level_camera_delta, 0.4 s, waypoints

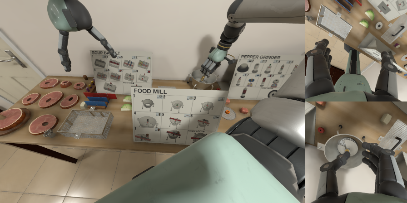R 350 372 547, -6 100 1, -89 -5 -44, 30, tips 0 -25 145, 23 23 146, 0 23 146, -23 23 146. L -211 173 337, 0 100 0, 89 0 45, 126, tips 0 76 145, 23 -74 147, 0 -74 147, -23 -74 147. Base. Camera 567, 0 77 64, 100 0 0

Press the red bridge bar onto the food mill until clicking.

R496498499500500500501t500500500i500500500m500500500r500500500 L496500499500500500500 B482469501
